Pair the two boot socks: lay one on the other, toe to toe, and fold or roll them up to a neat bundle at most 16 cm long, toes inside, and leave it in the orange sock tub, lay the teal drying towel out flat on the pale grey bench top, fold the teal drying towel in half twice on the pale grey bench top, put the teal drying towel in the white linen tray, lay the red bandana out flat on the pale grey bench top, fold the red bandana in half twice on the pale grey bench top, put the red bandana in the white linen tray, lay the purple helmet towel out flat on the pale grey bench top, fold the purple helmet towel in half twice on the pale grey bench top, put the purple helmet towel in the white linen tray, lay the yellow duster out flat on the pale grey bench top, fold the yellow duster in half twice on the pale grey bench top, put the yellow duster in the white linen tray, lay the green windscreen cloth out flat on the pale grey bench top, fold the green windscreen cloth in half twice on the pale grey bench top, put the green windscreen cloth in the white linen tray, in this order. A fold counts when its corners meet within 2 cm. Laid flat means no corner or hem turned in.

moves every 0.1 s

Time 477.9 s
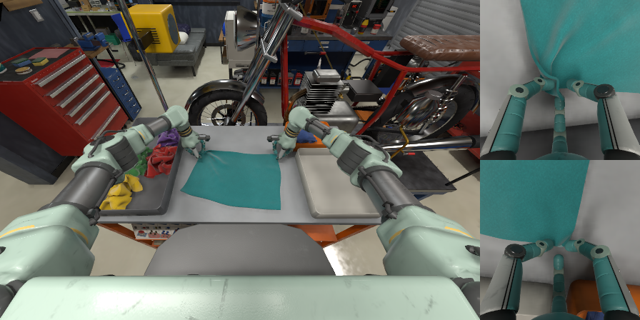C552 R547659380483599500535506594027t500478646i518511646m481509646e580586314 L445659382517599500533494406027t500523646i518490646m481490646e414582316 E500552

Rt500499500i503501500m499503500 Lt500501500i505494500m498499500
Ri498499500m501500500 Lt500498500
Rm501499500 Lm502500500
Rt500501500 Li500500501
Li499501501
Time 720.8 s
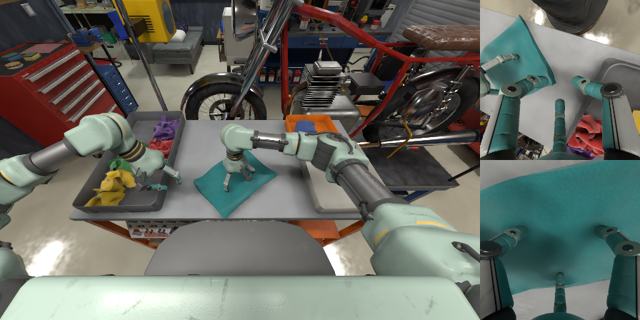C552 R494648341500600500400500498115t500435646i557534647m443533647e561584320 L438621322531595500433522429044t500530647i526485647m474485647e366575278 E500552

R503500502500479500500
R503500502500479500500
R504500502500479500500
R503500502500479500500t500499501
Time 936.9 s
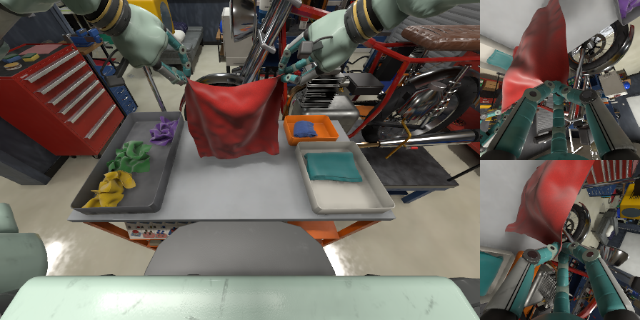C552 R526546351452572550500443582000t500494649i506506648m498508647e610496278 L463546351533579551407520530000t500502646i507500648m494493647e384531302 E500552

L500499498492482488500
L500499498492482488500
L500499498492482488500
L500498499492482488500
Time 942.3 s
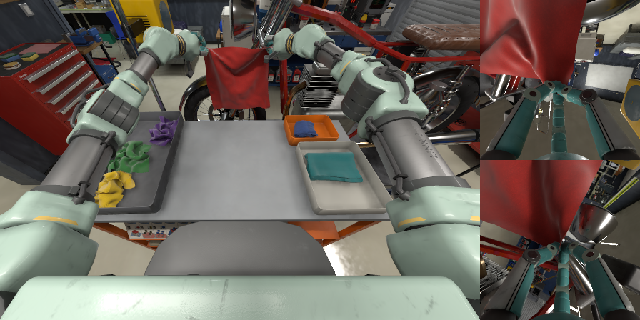C552 R529563446461529587500405532000t500494649i507506648m498508647e565547324 L460562445537529588419557515000t500502646i507500648m495493647e425559323 E500552

R501548498504501500500m523480478 L502546500504500500500
R500542496503500500500 L502540497503500499500
R500533495 L502532496
R499520494502500500500 L500519495
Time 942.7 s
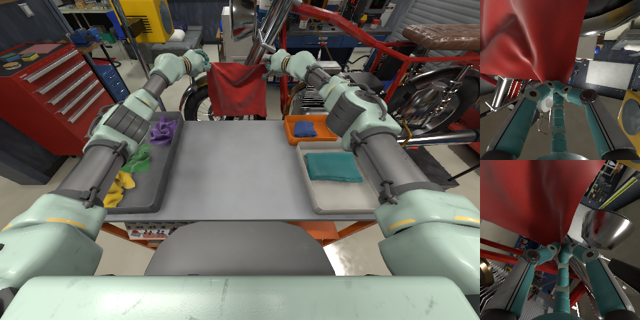C552 R529578447462526588500404528000t500494649i507506648m499508647e562558324 L460576447537526589419557517000t500502646i507500648m495493647e427567323 E500552

L500510495501499500500
L500501494
hold
L501497494500500500500
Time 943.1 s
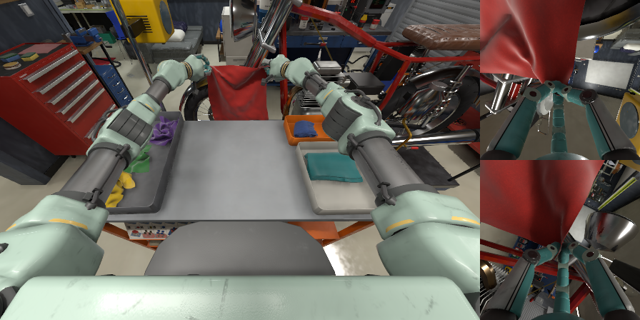C552 R529581447462525589500404527000t500494649i507506648m499508647e562561324 L460579447536525590419557517000t500502646i507500648m495493647e428569323 E500552

hold
hold
hold
hold
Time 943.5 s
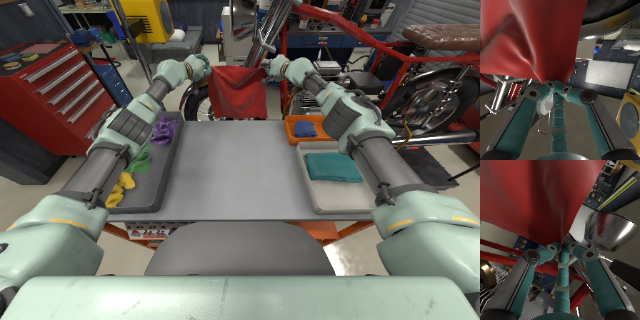C552 R529581447462525589500404527000t500494649i507506648m499508647e562561324 L460579447536525590419557517000t500502646i507500648m495493647e428569323 E500552

hold
hold
hold
R501505493499500500500 L500506494
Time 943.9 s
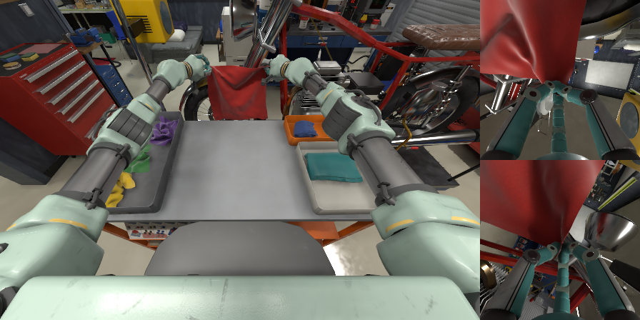C552 R529580447462525589500404527000t500494649i507506648m499508647e562561324 L460579447536525590419557517000t500502646i507500648m495493647e428569323 E500552

R502515492 L499515494499500500500
R502528491498500500500 L498529492498500500500
R502534489497500500500 L498535490497500500500
R501526484496501500500 L498530484495500500500
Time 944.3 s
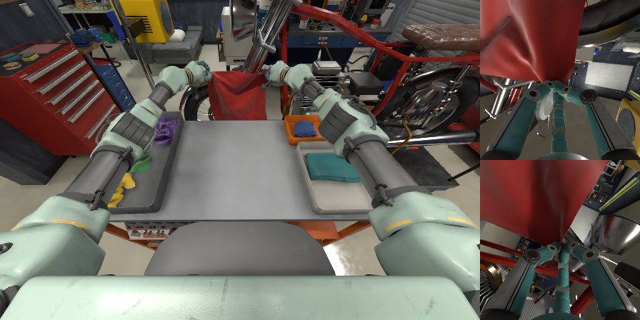C552 R529588446461527588500404529000t500494649i507506648m499508647e561565324 L460587446536527589419557516000t500502646i507500648m495493647e429572322 E500552

R501517478495501499500 L500520478494500500500
R501508473494500500500 L499509473494500500500
R501507470493500500500 L500505471494500500500e477516490
R501506471493500500500 L500502473495500500500
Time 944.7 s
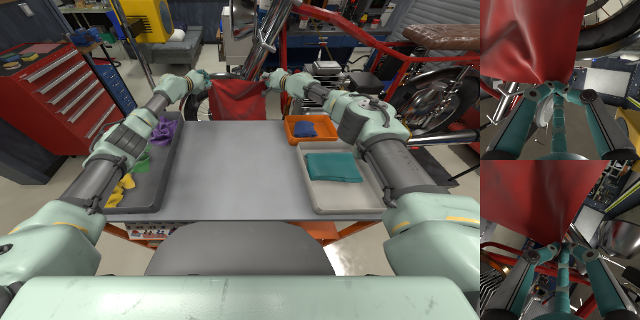C552 R530593441462532587500406535000t500494649i507506648m499508647e572560322 L459593440536533587419558512000t500502646i507500648m495493647e420578319 E500552

R500505474494500500500 L501502477495500500500
R500506475495500500500e520497495 L500501481496500500500e490507494
R500503476496500501500e526513492 L501500482497500500500
R501502477497501500500e528523490 L501502482497500500500
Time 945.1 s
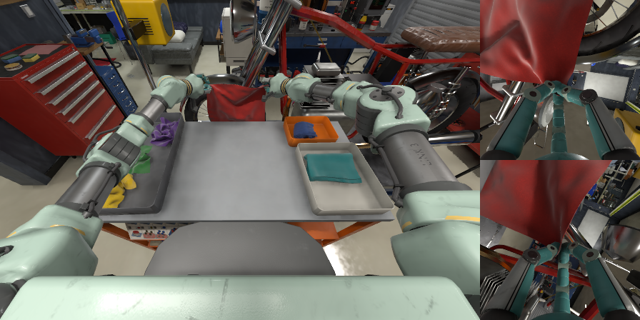C552 R529597436461537584499408540000t500494649i507506648m499508646e577556322 L459595435536536586419558509000t500502646i507500648m495493647e415583316 E500552

R503498477498501500500e525515491 L502501481497500500500
R500498470496500500500e524507491 L502498474496500499500
R499503460494500500500e528506488 L501503463493500500500
R499506453492500500500e531504486 L501508455491500500500
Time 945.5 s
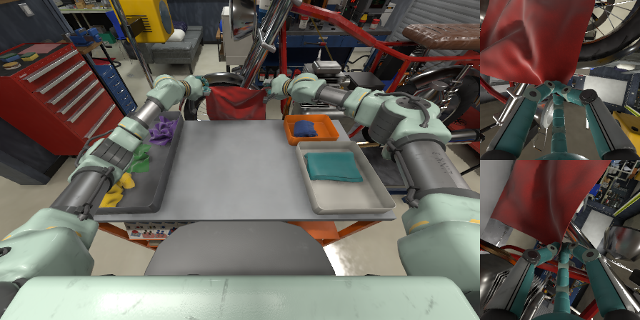C552 R530596427462541583500411545000t500494649i507506648m499508646e588558317 L459595426536541584419559506000t500502646i507500648m495493647e409585313 E500552

R499508451491501499500 L501508453490500500500
R500511452490501499500 L501512453490500500500
R500515453490501499500 L502514453490499501500
R500515454490501499500 L502515454490499501500
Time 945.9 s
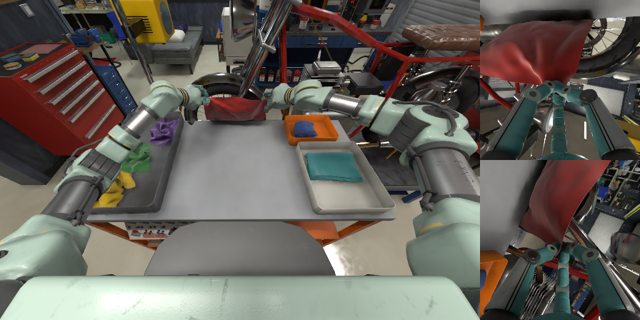C552 R530600412463550579500416554000t500494649i507506648m499508646e598559313 L460599412536550579419559499000t500502646i507499648m495493647e401588307 E500552

R500516454490501499500 L502515455490499501500
R500517454490501499500 L501516455490499501500
R501517454490501499500e514498491 L502516455490499501500
R500518454490501499500 L502517455490499501500
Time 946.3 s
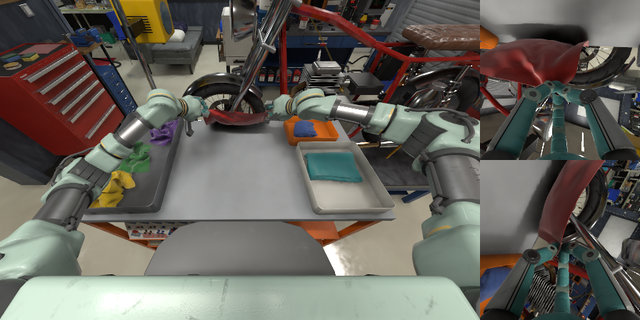C552 R530606397465558573500422562000t500494649i507506648m499508646e604560309 L460605397534559574418557492000t500502645i507499648m495493647e395591302 E500552

R501518455490501499500 L502517455490499500500
R500518455490501499500 L501518455490500500500
R501518456490500499500 L500518455491500501500
R500519456491500499500 L500518455491500501500
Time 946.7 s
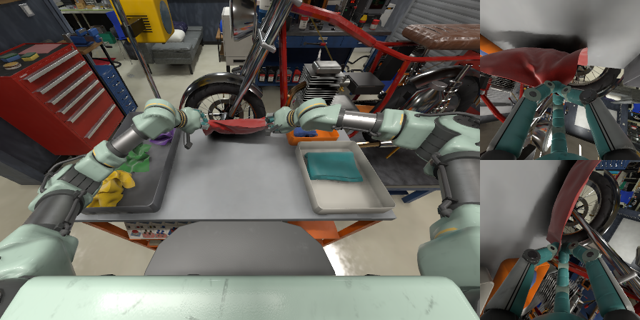C552 R530612383466566567500429571000t500494649i507506648m499508646e608560305 L460611383533566567418556485000t500502645i507499648m495493647e390592298 E500552

R500519456491500499500 L501518454491499501500
R499520456491501499500 L501517455491499501500
R499520456491501499500 L500518456490499501500
R499520455491501499500e505504495 L499518457491500501500
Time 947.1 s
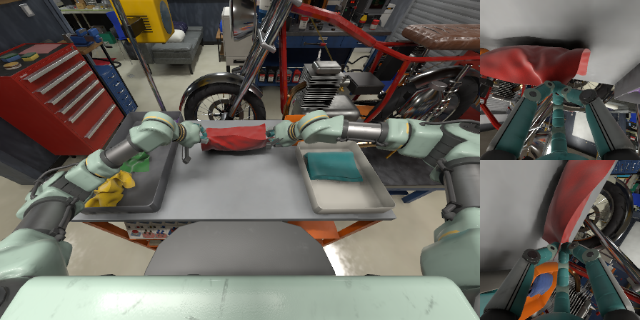C552 R530618371467572561500435576000t500494649i507506648m499508646e611562303 L460617370532572562418553480000t500502645i507499648m495493647e386593294 E500552

R500519455491501499500 L499519457490500501500
R501518455491501499500 L500520456491500501500
R501519455491501499500 L500520456491499501500
R501519454491500499500 L501520455491499501500
